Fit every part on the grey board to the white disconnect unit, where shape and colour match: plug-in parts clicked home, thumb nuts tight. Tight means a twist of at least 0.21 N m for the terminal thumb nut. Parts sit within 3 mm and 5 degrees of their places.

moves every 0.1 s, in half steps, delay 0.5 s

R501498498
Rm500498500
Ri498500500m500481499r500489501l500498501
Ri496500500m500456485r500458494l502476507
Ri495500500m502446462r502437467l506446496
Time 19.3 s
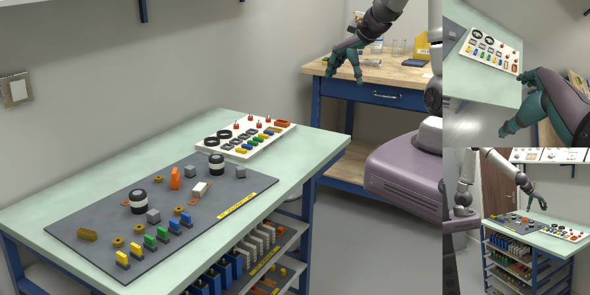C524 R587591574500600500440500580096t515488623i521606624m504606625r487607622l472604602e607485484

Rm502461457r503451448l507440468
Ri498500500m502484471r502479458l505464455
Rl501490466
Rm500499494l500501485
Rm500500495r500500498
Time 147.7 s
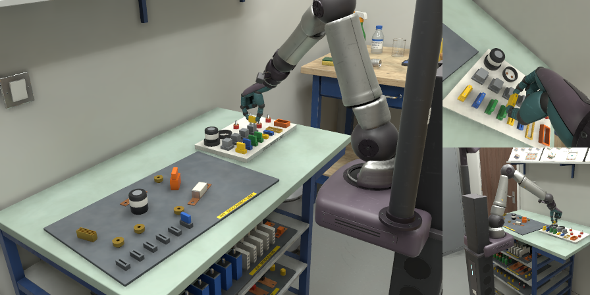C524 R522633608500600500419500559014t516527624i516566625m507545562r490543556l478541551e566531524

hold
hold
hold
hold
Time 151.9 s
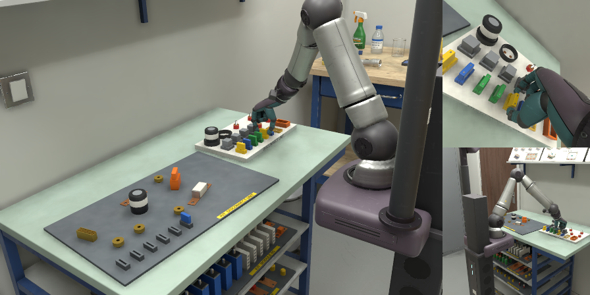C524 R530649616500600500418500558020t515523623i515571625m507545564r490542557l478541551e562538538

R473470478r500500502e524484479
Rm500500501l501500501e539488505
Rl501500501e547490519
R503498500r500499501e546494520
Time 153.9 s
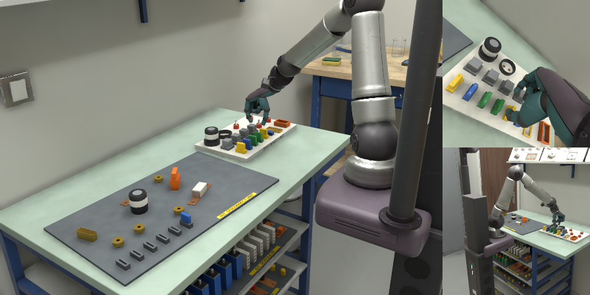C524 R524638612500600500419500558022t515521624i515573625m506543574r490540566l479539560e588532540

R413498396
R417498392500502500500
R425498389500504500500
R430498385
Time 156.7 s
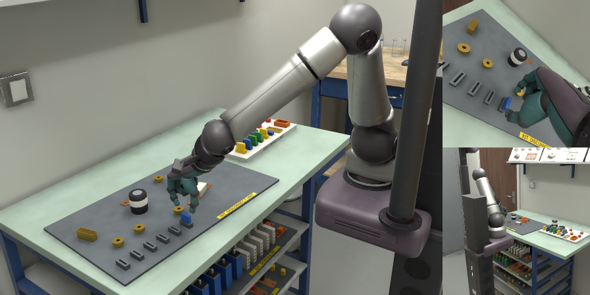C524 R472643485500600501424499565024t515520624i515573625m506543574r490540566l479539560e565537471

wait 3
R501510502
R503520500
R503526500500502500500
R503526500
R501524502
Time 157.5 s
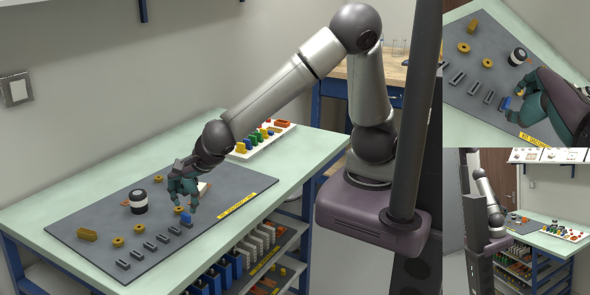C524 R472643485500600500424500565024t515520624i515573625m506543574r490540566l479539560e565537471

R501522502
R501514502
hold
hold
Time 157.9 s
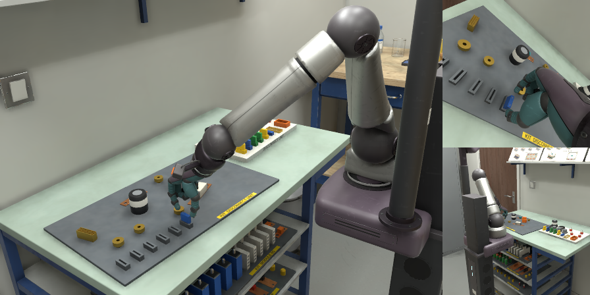C524 R472647485500600501424500565024t515520624i515573625m506543574r490540566l479539560e564538470

Rt500504500i500496500
R503498500
Ri500496500
Rt500503500i500496500
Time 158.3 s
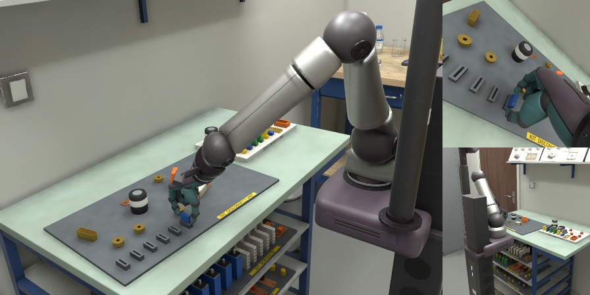C524 R472650485500600501424500565024t515520624i515573625m506543574r490540566l479539560e562540467

hold
Rt500503500i500496500
Ri500496500
Rt500499500i500499500
Rt500505499i500495498m500500499r500500499l500500499
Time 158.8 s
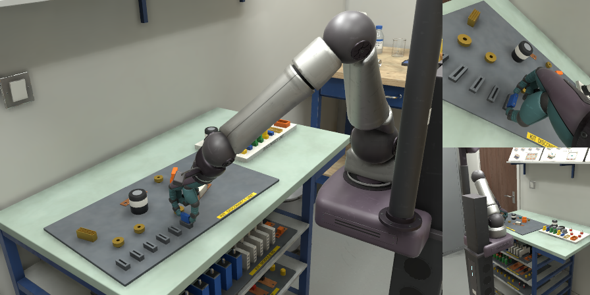C524 R472650485500600501424500565018t515523624i516570625m506543574r490540566l479539560e562540467

Rt501511498i501490497m500500497r500500497l501500497
Rt501514497i502487497
Rm500500497r500500497l501501497
Ri501487497m500500497r500500497l501501497
Rt501513497i501487496m500500497r500500497
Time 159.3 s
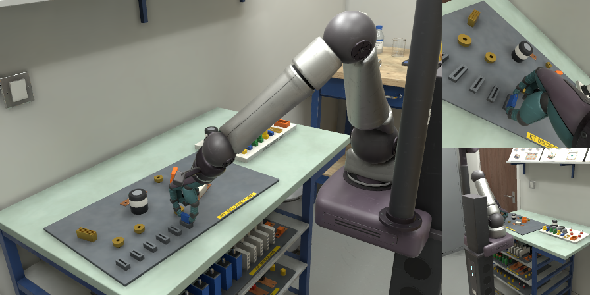C524 R472650485500600501424500565015t515525624i516567626m506543574r490540566l479539560e562540467

Rm500500497r500500497l500500498
hold
R501496502m500500497r500501497l500500498
R502478503
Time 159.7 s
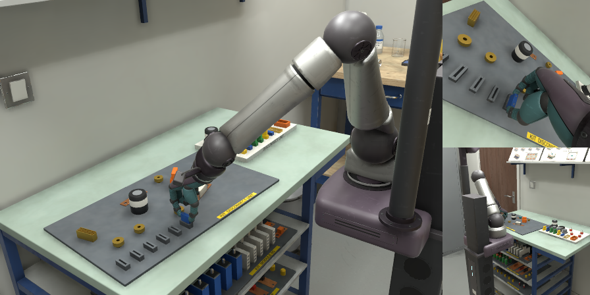C524 R472650485500600501424500565013t515527624i516566625m506543571r490540563l479539556e562540467

R502458506m500500497l500501499
R500438523498498501500
R497428545m500501498r499501499l500501499
R497430578
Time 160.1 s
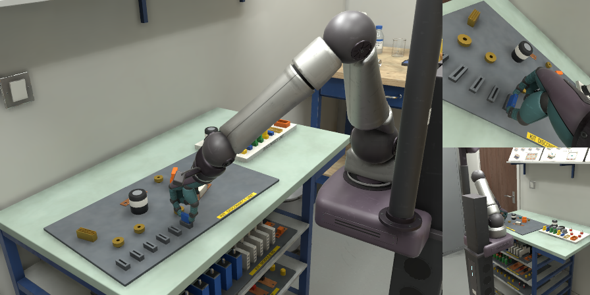C524 R472650485500600501424500565013t515526624i516565625m506543567r490540559l479540554e562540467

R496440604500498500500
R500460621m500501500r500502499l500501499
R501476630
R507490634500498500500
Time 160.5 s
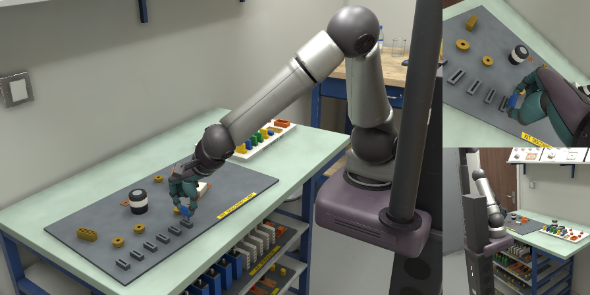C524 R472644487500600500424500565013t515526624i516565625m506543564r490541557l479540552e564537471

R512496634
R519498634500498500500
R524498633
R531498632500498500500
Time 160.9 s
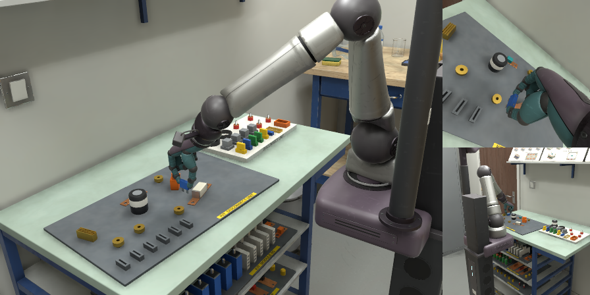C524 R471634503500600500423500564014t515526624i516565625m506544563r490542556l478541551e567532483

R535498632
R541498630501498502500
R546498626501498502500
R555498624
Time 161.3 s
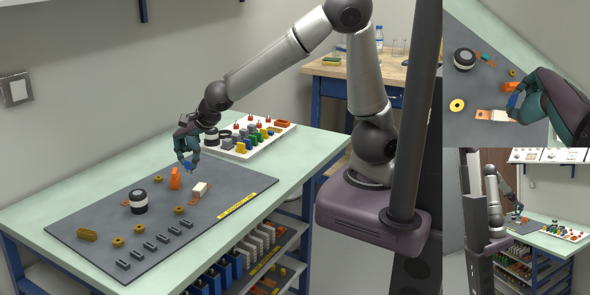C524 R472633527500600500422500563014t515526624i516565625m506545563r490543556l478542550e566530493

R559498623500498500500
R565498621
R570498618501498502500
R576498613501498502500
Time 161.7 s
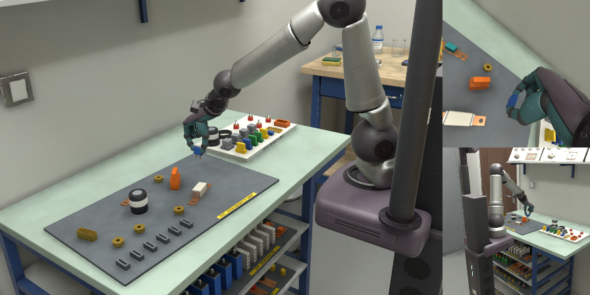C524 R478633550500600500422501562014t515526624i516565625m506545563r490543556l478542550e566529504

R582498611
R587498607500498500500
R592498603
R595498598500498500500
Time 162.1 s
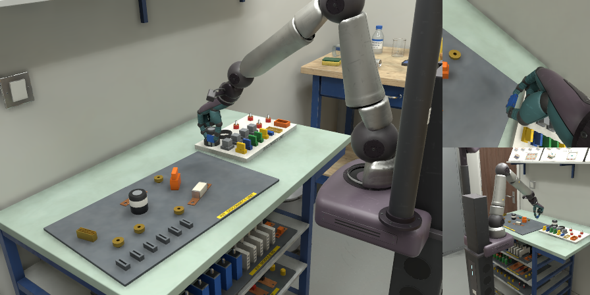C524 R487633572500600499421501561014t515526624i516565625m506545563r490543556l478542550e569529516

R597498594
R601502589500498500500
R600506585
R596516575500498500500
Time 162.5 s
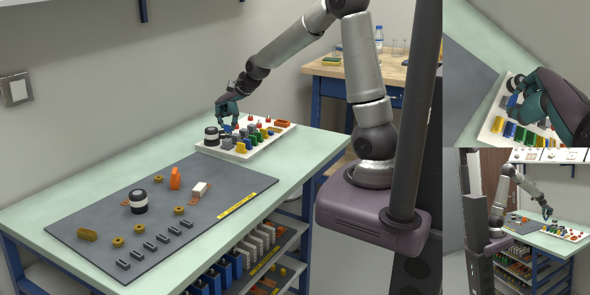C524 R501632592500600500420500561014t515526624i516565625m506545563r490543556l478542550e575529527

R584524564
R564534544500498500500
R545536529
R524526512
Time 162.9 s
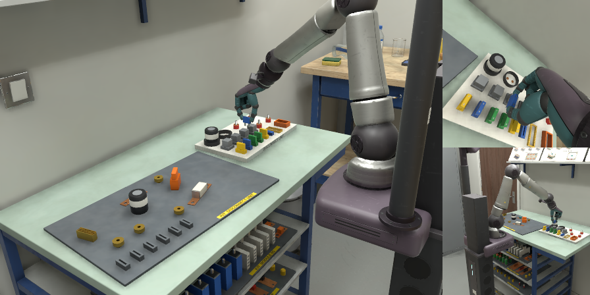C524 R518632609500600500420500560014t515526624i516565625m506545563r490543556l478542550e583531535

hold
hold
hold
hold
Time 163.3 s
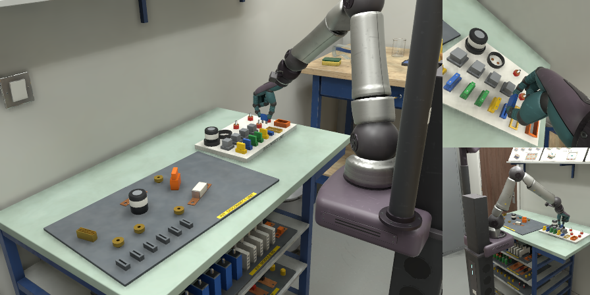C524 R533636621500600499419500559014t515526624i516565625m506545563r490543556l478542550e589534543

hold
hold
hold
hold
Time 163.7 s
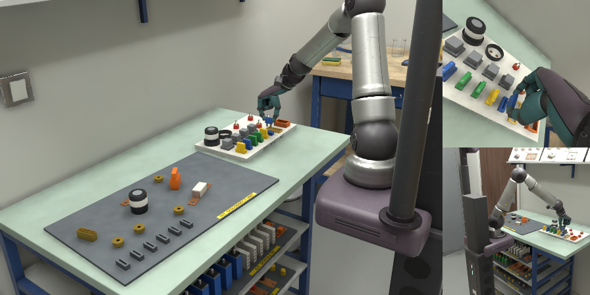C524 R536640623500600500419500558014t515526624i516565625m506545563r490543556l478542550e591535546

R500512497
R500522497
R500526500
R501518502
R501510504
R501508504
R501508502
R500508497
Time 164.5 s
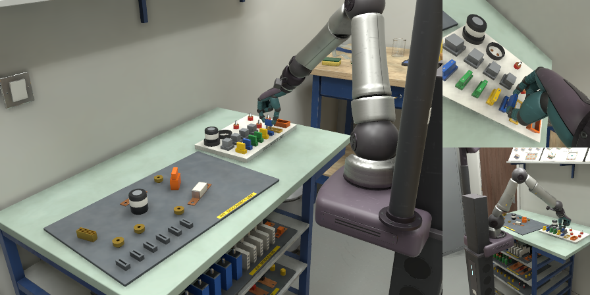C524 R535643623500600499419500559014t515526624i516565625m506545563r490543556l478542550e591536547

Re496502501
R500504497t500514496
hold
hold
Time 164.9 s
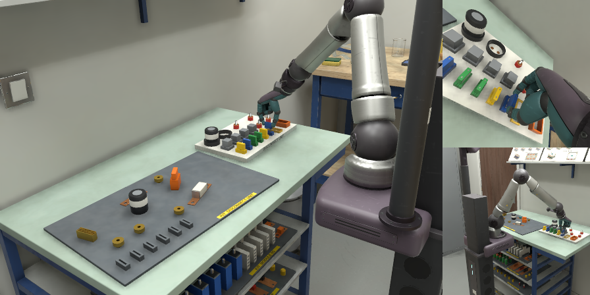C524 R535645624500600499419500559014t515526624i516565625m506545563r490543556l478542550e591537550

R503508498t501519495i502484495l500500501
R503512498t503531488i504471488m500500501r500500501
R505518496t505541480i507462480
R502520496i505461479
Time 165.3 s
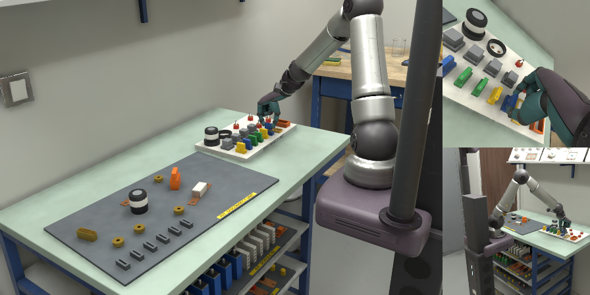C524 R535646623500600500419500559014t515526624i516565625m506545563r490543556l478542550e590537550

R502522493500498500500m500500499r500500499
R504524495t506539481
Rt507538482
Ri507459478
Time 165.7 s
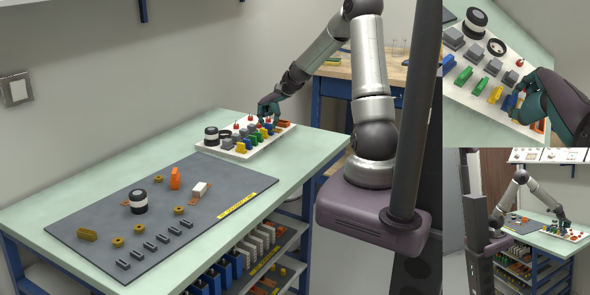C524 R536646624500600500419500559012t515528624i520565625m506545563r490543556l478542551e591537550

hold
hold
R500508500t503521493i503478492
R498504501t500501500i500500501
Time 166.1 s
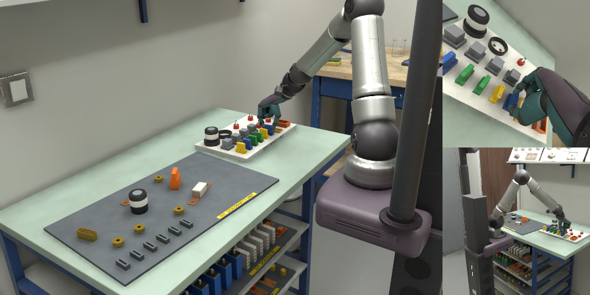C524 R536648623500600500419500558011t514530623i516566625m506545563r490543556l478542551e591538552

R498502501t500498500i500502500
Rt500497500i500505500
Rt501495500i500506500m500499503r500499502l500500501
Rt501495500m500499507r500497503l501497503
Rt501496501i499501500m500498507r500498506l501499503
R502494499t501499501m500500506r500499504l501499505
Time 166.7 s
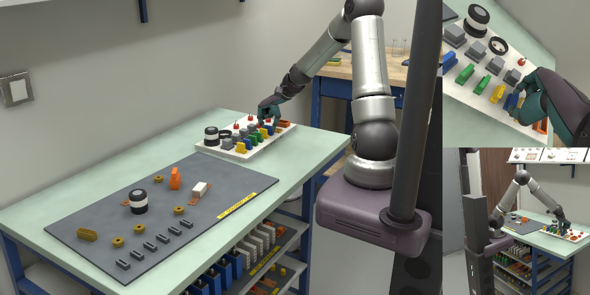C524 R535648623500600500419500558013t514527623i516566625m506545563r490543556l478542551e592538552

R500478497m500500505l501499504
R498456494m500500502r500500502l500499504
R485436481m500500502r500500502l500499502
R468424464t500494500i500506500r500500502l500500502
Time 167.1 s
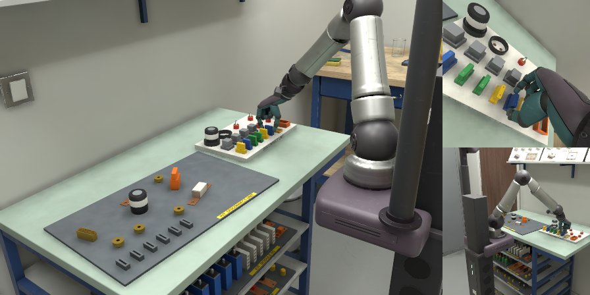C524 R535649623500600500419500558021t514522623i516573625m506544566r490541558l478541553e591539552

R443430443t500489500i500511500r500500502
R426444423r500500502
R412464409
R407482402
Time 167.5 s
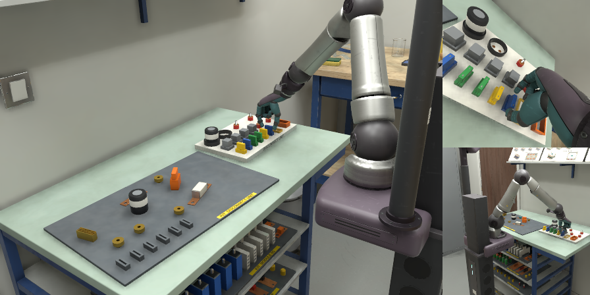C524 R535646623500600500419500558022t515521624i515572625m506543573r490540562l479539558e591537550

R407494398
R408498399
R409498398
R410498395
